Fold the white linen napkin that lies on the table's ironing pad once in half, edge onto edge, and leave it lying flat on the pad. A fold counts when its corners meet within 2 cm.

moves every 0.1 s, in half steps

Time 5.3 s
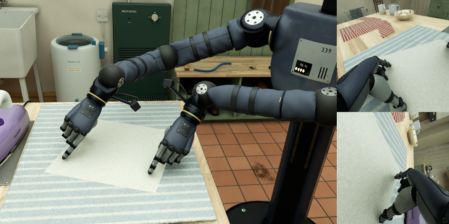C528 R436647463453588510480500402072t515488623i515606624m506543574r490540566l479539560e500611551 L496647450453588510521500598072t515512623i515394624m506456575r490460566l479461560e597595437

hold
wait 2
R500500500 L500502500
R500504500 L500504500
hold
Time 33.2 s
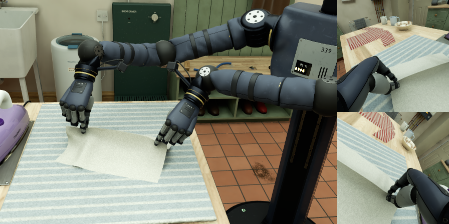C528 R443635465498600493479493402000t515535625i518549625m506545566r490542558l478541553e498606549 L497635454451587503521509597000t516464626i517449626m507456568r490458560l478460555e596588438

hold
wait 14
R499486497497500501500 L499488497497500501500
R499472493496500500500 L499474493496500500500
R500460487493500501500 L500460487493500501500
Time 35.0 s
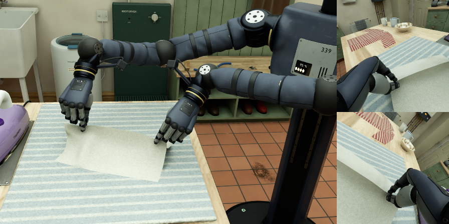C528 R442632464498600492479491403000t515535625i518549625m506545566r490542558l478541553e498605548 L497633453451587501521511597000t516464626i517448626m507456568r490458560l478460555e596587437

R500454478492500503500 L500452478492500503500
R498448462490500502500 L497448463490500502500
R497450450490500502500 L496450452490500502500
R495456440489500504500 L495456440489500504500
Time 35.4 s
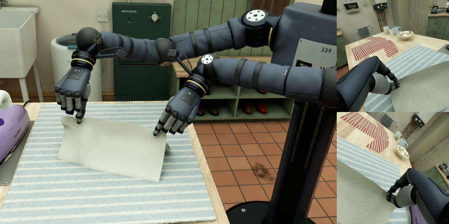C528 R442621457497599485479484403000t515535625i518549625m506545566r490542558l478541553e497602542 L496622446449586495521518596000t516464626i517448626m507456568r490458560l478460555e597580435

R495462436488500503500 L495462436488500503500
R496470434488500503500 L494468433488500503500
R495474431489500504500 L495474431489500504500e514496480
R494480429489500504500 L496480429489500504500
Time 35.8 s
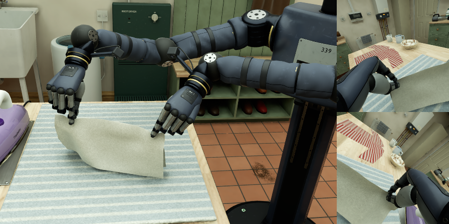C528 R441614442495597476480476405000t515535625i518549625m506545566r490542558l478541553e498597530 L495614431448584488521527594000t516463626i517448626m507456568r490458560l478460555e600577430

R494482429488500503500 L496484429488500503500
R497488437489502504500 L495486436489500504500
R496490447490502502500 L496492447492500503500
R496494461493500501500 L498494462493500501500
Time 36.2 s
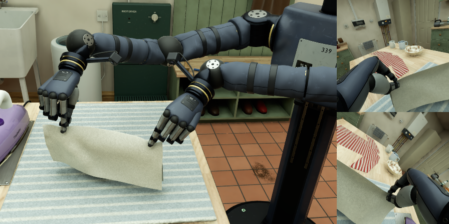C528 R440611427494595469480468407000t515535625i518548625m506545566r490542558l478541553e501592517 L494612417446582481520534592000t516463626i517448626m507456568r490458560l478460555e603576427

R498496472495500502500 L499496473
R498498486 L500498487497500501500
L500500496
hold
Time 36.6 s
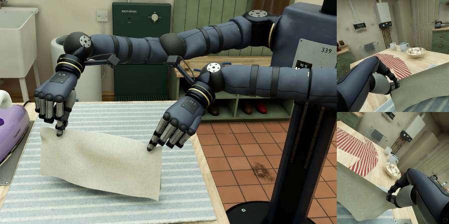C528 R439611423493594466480466408000t515535625i518548625m506545566r490542558l478541553e503589513 L494611413446581479520536591000t516463626i517448626m507456568r490458560l478460555e603576427

R502500501
hold
hold
hold
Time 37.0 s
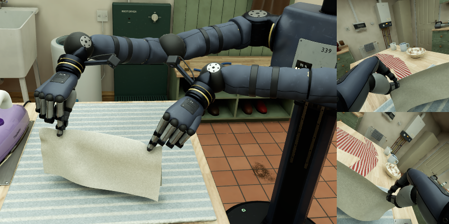C528 R439611423493594466480466408000t515535625i518548625m506545566r490542558l478541553e503589513 L494611413446581479520536591000t516463626i517448626m507456568r490458560l478460555e603576427

hold
hold
hold
hold
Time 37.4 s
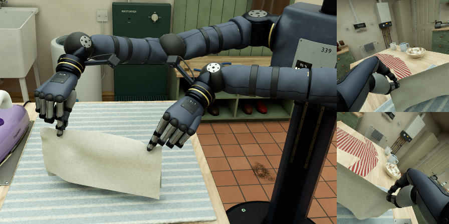C528 R439611423493594466480466408000t514535625i518549625m506545566r490542558l478541553e503589513 L493611413446581479520536591000t516463626i517448626m507456568r490458560l478460555e603576427

hold
hold
hold
hold
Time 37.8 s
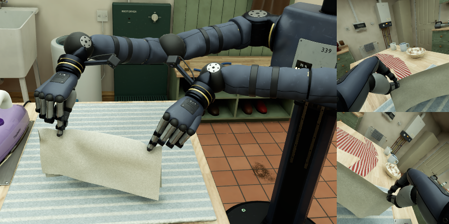C528 R439611423493594466480466408000t514535625i518549625m506545566r490542558l478541553e503589513 L493611413446581479520536591000t516463626i517448626m507456568r490458560l478460555e603576427

hold
hold
hold
hold
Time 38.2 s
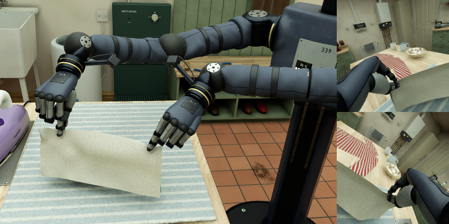C528 R439611423493594466480466408000t514535625i518548625m506545566r490542558l478541553e503589513 L493611413446581479520536591000t516463626i517448626m507456568r490458560l478460555e603576427

hold
hold
hold
hold
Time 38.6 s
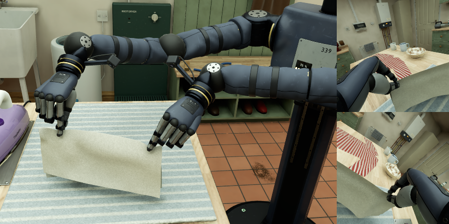C528 R439611423493594466480466408000t514535625i518548625m506545566r490542558l478541553e503589513 L493611413446581479520536591000t516463626i517448626m507456568r490458560l478460555e603576427

hold
hold
hold
hold
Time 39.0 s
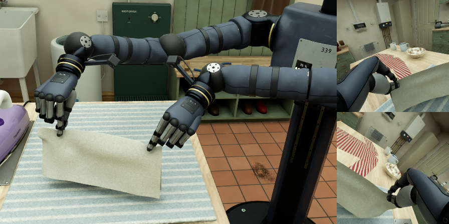C528 R439611423493594466480466408000t514535625i518548625m506545566r490542558l478541553e503589513 L493611413446581479520536591000t516463626i517448626m507456568r490458560l478460555e603576427

hold
hold
hold
hold
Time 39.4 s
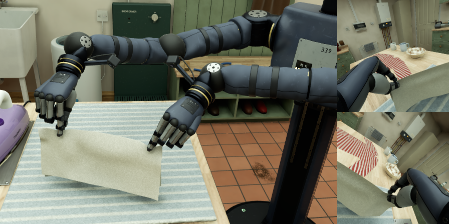C528 R439611423493594466480466408000t513535625i518548625m506545566r490542558l478541553e503589513 L493611413446581479520536591000t516463626i517448626m507456568r490458560l478460555e603576427

hold
hold
hold
hold
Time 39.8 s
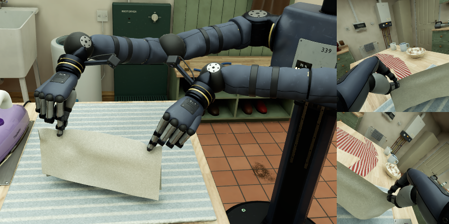C528 R439611423493594466480466408000t513535625i518548625m506545566r490542558l478541553e503589513 L493611413446581479520536591000t516463626i517448626m507456568r490458560l478460555e603576427

hold
hold
hold
hold
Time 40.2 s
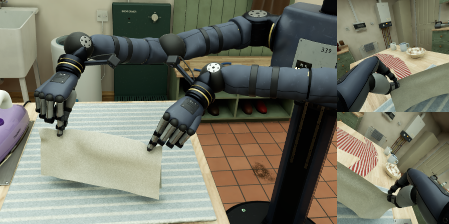C528 R439611423493594466480466408000t513535625i518548625m506545566r490542558l478541553e503589513 L493611413446581479520536591000t516463626i517448626m507456568r490458560l478460555e603576427

hold
hold
hold
hold
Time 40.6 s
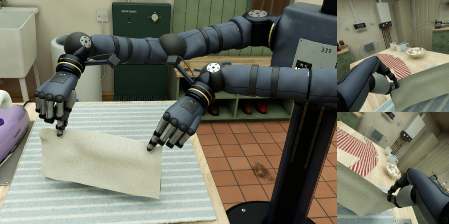C528 R439611423493594466480466408000t513535625i518548625m506545566r490542558l478541553e503589513 L493611413446581479520536591000t516463626i517448626m507456568r490458560l478460555e603576427

hold
hold
hold
hold
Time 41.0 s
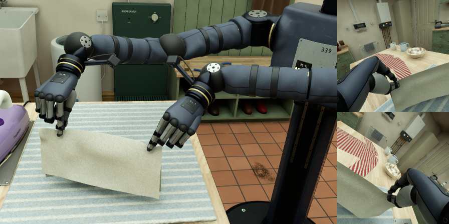C528 R439611423493594466480466408000t513535625i518548625m506545566r490542558l478541553e503589513 L493611413446581479520536591000t516463626i517448626m507456568r490458560l478460555e603576427

hold
hold
hold
hold
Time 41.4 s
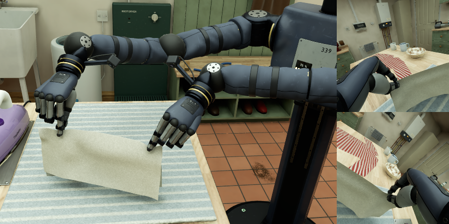C528 R439611423493594466480466408000t513535625i518548625m506545566r490542558l478541553e503589513 L493611413446581479520536591000t516463626i517448626m507456568r490458560l478460555e603576427

hold
hold
R504506511 L503506512
R506514525502500501500 L506514525
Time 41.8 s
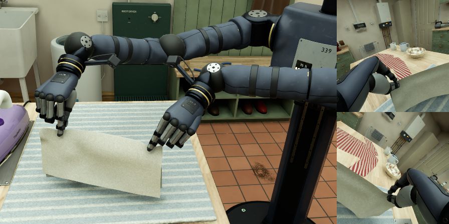C528 R440611424493594466480466408000t513535625i518548625m506545566r490542558l478541553e502591515 L494612414446581479520536591000t516463626i517448626m507456568r490458560l478460555e603576427

R508526539503500499500 L509524537503500499500
R509534546503500499500 L509534546
R510540549503500499500 L510540549503500499500
R511540547503500499500e492538558 L511540547504500500500
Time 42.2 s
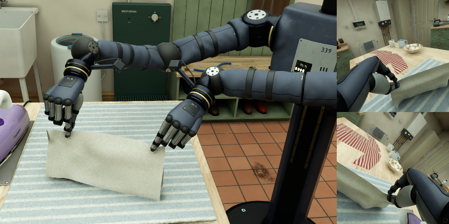C528 R441618434493595468480468408000t513535625i518548625m506545566r490542558l478541553e500601526 L495619423446582481520535591000t516463626i517448626m507456568r490458560l478460555e602579428

R512542545503498499500e493530557 L511542543505498498500
R511542543503498499500 L510542545
R510544545504500497500 L510544545503500499500e495534511
R510544545 L510544545e497550512
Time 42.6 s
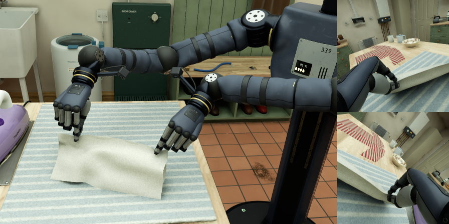C528 R444628444494595471480470407000t513535625i518548625m506545566r490542558l478541553e500608538 L498628433447583483520532593000t516463626i517448626m507456568r490458560l478460555e601585430

R511542543503500499500 L510542545503500499500e498546513
R512542545504500500500 L512542545504500500500
R511540547504500500500 L512540545504500500500
R511538547 L511538547
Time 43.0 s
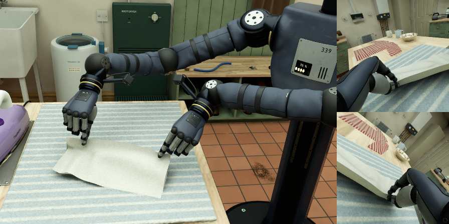C528 R446637454494596473480472406000t513535625i518548625m506545566r490542558l478541553e501613549 L500637443447583485520529593000t516463626i517448626m507456568r490458560l478460555e600593433

R510532545503500499500 L511534547503500499500
R511528543 L511528543504500497500
R509520537503498499500 L509520537
R507514532503498499500 L509514533e498524514
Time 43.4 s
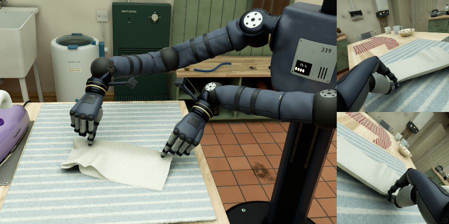C528 R448643463494597475480474406000t513535625i518548625m506545566r490542558l478541553e502615559 L502644453448584487520528594000t516463626i517448626m507456568r490458560l478460555e597597438

R506508525503500499500 L506510525502500501500e501528512
R507504519 L505504518e500520509
R504502511 Le500510504
L501500503
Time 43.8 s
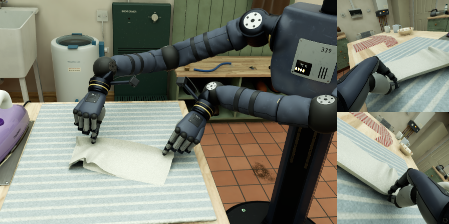C528 R449645467494597476480475405000t513535625i518548625m506545566r490542558l478541553e503615564 L503645457447584487520527594000t516463626i517448626m507456568r490458560l478460555e598601439

hold
hold
hold
L502500501
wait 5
Rt502507498i499496499m500499501r500500501l501500501 Lt499493498i501503499m500500501r500501501
Rt502499499i498508501m500499505r500500502l501498503 Lt499502499i499494500m500500503r500502503l501500502
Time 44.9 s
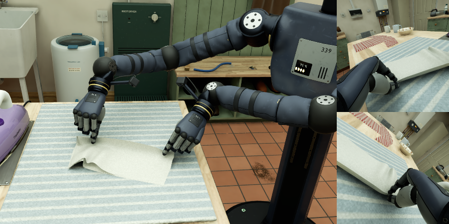C528 R449645467494597476480475405000t513535625i517549625m506544566r490542559l479541553e503615563 L503645457448584487520527594000t516463626i517448626m507456569r490459561l478460555e598601439

Rt502492499i497517501m500500506r500499506l500499503 Lt499509499i498483501m500500505r500501505l501501504
Rt503491499i498520501m500500506l501498504 Lt499511499i498483500m500500505
Rt501492500i499514499m500500504r500499505 Li499488498r500500502l500500502
Rr500500502l501499502 Lt500504500i500496499r500500502l500500501
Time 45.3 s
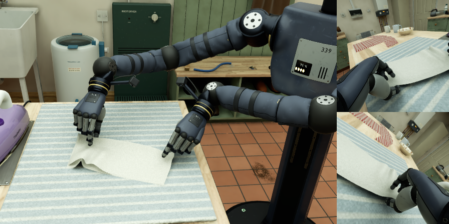C528 R449645467494597476480475405014t515526624i515567625m506544573r490540565l479538558e503615563 L503645457448584487520527594014t515474624i515433625m507456574r490460565l479461559e598601439

Rt500499500i500501500r500500501l500500502
Rr500500501
hold
hold
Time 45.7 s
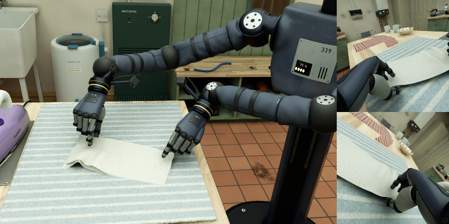C528 R449645467494597476480475405014t515526624i515567626m506544574r490540566l479539559e503615563 L503645457448584487520527594015t515474625i515432626m507456574r490460566l479461559e598601439

R502498505 L502500505
R503498512501500498500 L505498513
R505492522 L505492522
R507484528 L507486528
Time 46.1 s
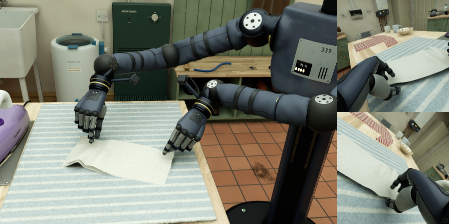C528 R450644471495597476479476405014t515526624i515567626m506544574r490540566l479539559e503614566 L504644460447584487520527594015t515474625i515432626m507456574r490460566l479461559e597601440

R508474530 L508476530501500498500
R508468530 L508468530
R501460521505500498500 L510460520505500498500
R492454512512500497500 L512452508512500497500
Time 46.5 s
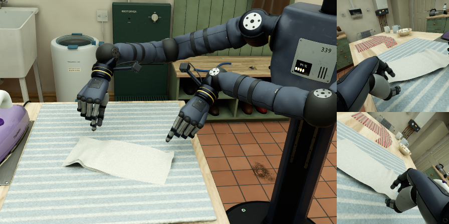C528 R450636477496598479479478405014t515526624i515567626m506544574r490540566l479539559e503611572 L506636466449585490521524595015t515474625i515432626m507456574r490460566l479461559e595598442

R478444500520500496500 L519444489520500496500e510454465
R469438490523500493500 L526438477522500495500e516430452
R459436483525500494500 L531436466522500495500e526426446
R454442480524500496500 L535442463522502495500e535438444
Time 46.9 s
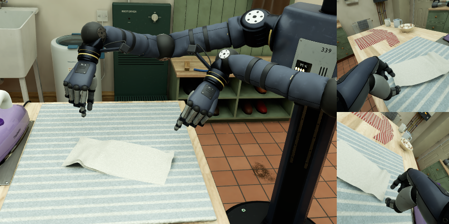C528 R442623475500600496479496402014t515526624i515567626m506544574r490540566l479539559e497603558 L512623461451587504521507597014t515474625i515432626m507456574r490460566l479461559e599586432

R456450481514500498500 L534452465515502496500
R460460486 L532462469508500497500e531468462
R467472491502500501500 L526472477
R474482494 L519482483e520468481
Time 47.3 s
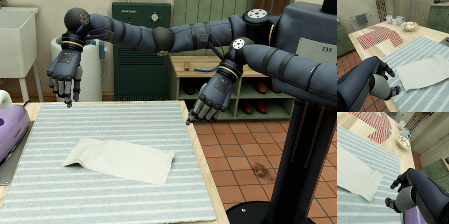C528 R434615472501600500479500402014t515526624i515567626m506544574r490540566l479539559e495593543 L518616456452588509522501598014t515474625i515432626m507456574r490460566l479461559e606578423

R485492495 L511492490
hold
hold
hold
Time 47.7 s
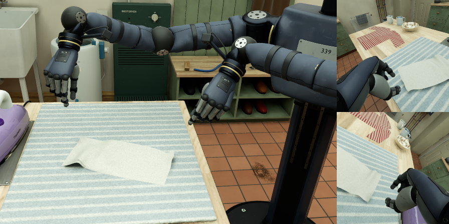C528 R433615472501600500479501402014t515526624i515567626m506544574r490540566l479539559e495591540 L519615454453588509521502598014t515474625i515432626m507456574r490460566l479461559e608575422

hold
hold
R505508489t500498500i500503499 L488506492499500497500t500501500i500499500
R510516478t500489500i500511499 L474514485498500495500t500509500i500491500
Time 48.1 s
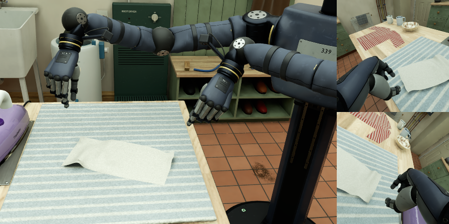C528 R434616470500600500479500402016t515525624i516569625m506544574r490540566l479539559e495592540 L517616453454588508521502598015t515474625i515432626m507456574r490460566l479461559e607575423

R513526468t500481500i500519500 L462522482499500493500t500518500i500482500
R514534465t500476500i500524500 L459528479498500490500t500524500i500476500
R514540465t500482500i500518500 L459534479498500490500t500520500i500481500
R513544468 L461538479498500490500
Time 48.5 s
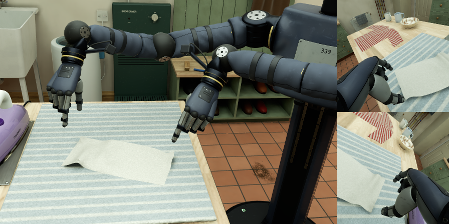C528 R437624463500600500479501402053t515500624i515594625m506544574r490540566l479539559e496596537 L509623449461592508522501598053t515499625i515406626m507456574r490460566l479461559e603577427

R512546475499500502500 L466544484498500490500i500497499
R510548478 L471548486498500490500
R508550484 L478552490498500490500
R505552489 L484554492498498490500
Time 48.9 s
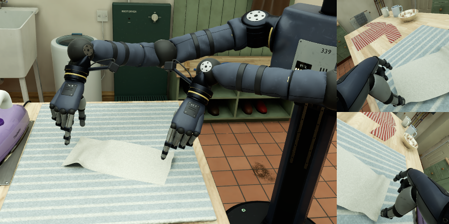C528 R439634459500600500479500402056t515498624i515596625m506544574r490540566l479539559e498601535 L503634446468595506522501598056t515502625i515405625m507456574r490460566l479461559e598582433

R503548493 L489550495498498490500e485534526
R502544496 L495546497499500493500e491546520
R501536498 L498536499499500497500
R500526500 L500528500
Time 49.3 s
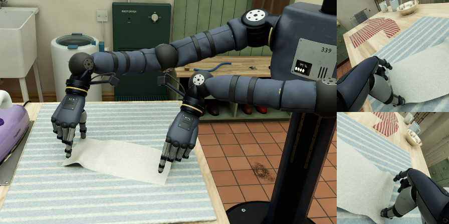C528 R439644458500600500479500402056t515498624i515596625m506544574r490540566l479539559e499604535 L502643445473596506521500598056t515502625i515405625m507456574r490460566l479461559e596589438

R502520501 L502520501
R502516501 L503516499500500500500
R500514500 L501514498
R500512500 L501512498
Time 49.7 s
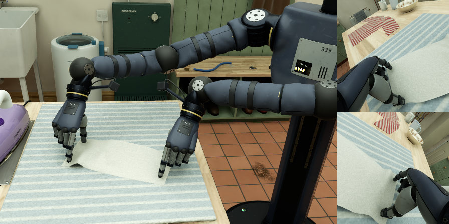C528 R439647458500600500479500402056t515498624i515596625m506544574r490540566l479539559e500606535 L502647445473596506521500598057t515502625i515405625m507456574r490460566l479461559e596591438

L500508500
hold
R497506501500504500500
R493506501500510500500 Lt499499499
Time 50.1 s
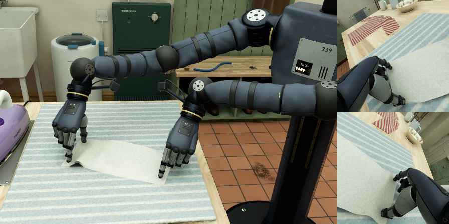C528 R439647458499600500477500403057t515498624i515596625m506544574r490540566l479539559e500606535 L502647445473596506521500598057t516502625i515405625m507456574r490460566l479461559e596592438

R492506503500512500500i499499500
R490506502500512500500
R490506502500512500500 Lt498499500
R492506503500510500500 Li500500501
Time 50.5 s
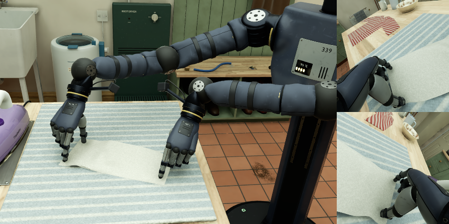C528 R437647458499600500468500405057t516497624i515595625m506544574r490540566l479539559e500607535 L502647445473596506521500598057t516502624i515405625m507456574r490460566l479461559e596592438

R495506502500506500500i500500501
Rt498501501 Lt498498501
hold
hold
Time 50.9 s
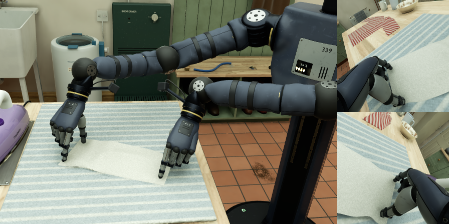C528 R437647458500600500467500406056t516498625i515595626m506544574r490540566l479539559e500607536 L502647445472596506521500598056t516502625i515405626m507456574r490460566l479461559e596592438

Rt499503500i501499500r500500499 Lt499497500i500499500
Rt499507500i500496500m500500497r500500497l500501498 Lt499493501i500504501m500500498r500500498l500500499
Rl501500497 Li500505501m500500497r500500497l500500497
Ri500496501m500500497r500500497l501500497 Lt500493501m500500497l501500497
Rt500504500i500498500m500500497r500500497l501500497 Lm500500497r500500497
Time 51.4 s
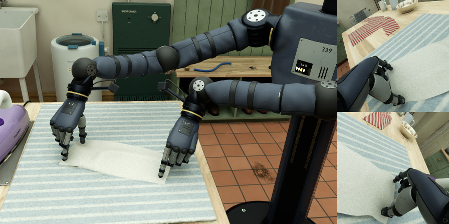C528 R437647458499600500467500406051t515502625i515592626m506544571r490540563l479539557e500607536 L502647445472596506521500598053t516500625i515407627m507456572r490460564l479461557e596592438

Rt500503500i500499500m500500497r500500497 Lm500500497r500500497l501499498
Rt500501500r500501498l500501499 Lm500500497l500500498
Lm500500497r500500497l500500498
Ri500501500m500500501r500501501l500501501 Lm500500497r500499498l500499498
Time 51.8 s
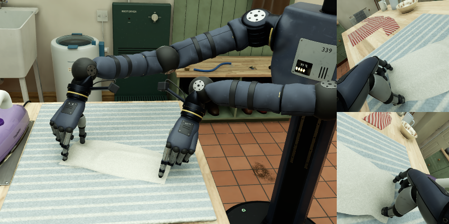C528 R437647458499600500467500406050t515502625i515591626m506544568r490541561l479540555e500607536 L502647445472596506521500598052t516499625i515408627m507456568r491460561l479461555e596591438

R498502499m500500502 L498502499
R498494499t500501500m500500503r500500502l500500502 L498492499r499499499
R497478501t500499500 L500478500r499499499l500499499
R498460504500498500500t500499500i500501500r500499502 L504460500501500503500
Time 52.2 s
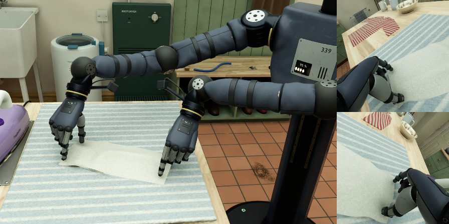C528 R436645458500600500467500406050t515503625i515592626m506544571r490541563l479540557e499606536 L502645445473596506521500598047t516495625i515409627m507456566r490459559l479459553e596590438

R498438510500494500500t500495500i500503499m500500504r500500502l500500502 L514438504500500504500m500500499r500499499
R495424515500492500500m500500503r500500502 L523426508501500507500t500507499i500495499m500500506r500501505l500501504
R494450513r500500502 L517450506r500501505
Li500496499m500500506
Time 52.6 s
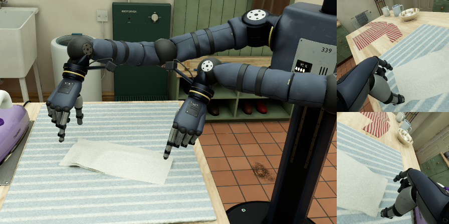C528 R436632461499600500471500404056t515498625i515595625m506544574r490541565l478540558e498600536 L505632446469595506521501598053t515499625i515406626m507456570r490460562l478460556e598584433

R498502499l500499501 Li500499499m500500504r500500502l500500502
R498502499 L498500499r500500502l500500502
Lr500500502
Rl501500500 Lr500500502
